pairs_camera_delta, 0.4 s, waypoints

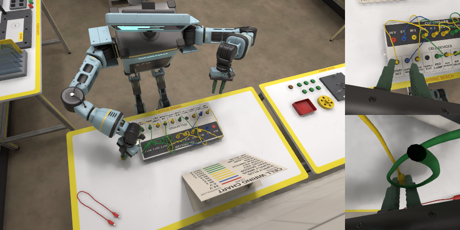R -269 231 1008, -36 71 60, 76 60 -25, 12. L 235 -126 959, -8 80 60, -100 -6 -4, 28. Base. Camera 1056, 7 -46 -88

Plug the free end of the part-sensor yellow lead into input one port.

R: position x=+45 y=-45 z=-113 rotation rx=-0.7 ry=-3.5 rz=-5.4 grip=-12 | L: position x=+0 y=+0 z=+0
